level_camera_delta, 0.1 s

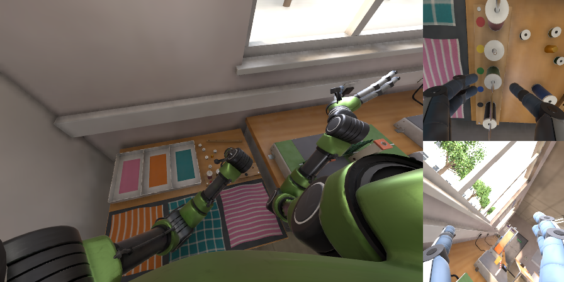R 550 304 462, 69 -36 62, 22 -72 -66, 126, tips 0 -75 146, 12 74 147, -12 74 147. L 94 706 315, 0 100 0, -18 0 98, 52, tips 0 35 145, 12 -34 146, -12 -34 146. Base. Head -10 55. Camera 791, 0 82 57, 100 0 0

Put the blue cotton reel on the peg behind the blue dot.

R500500500t500500500i500500500m500500500 L500462499500500500501t500500500i500500500m500500500 B500500500
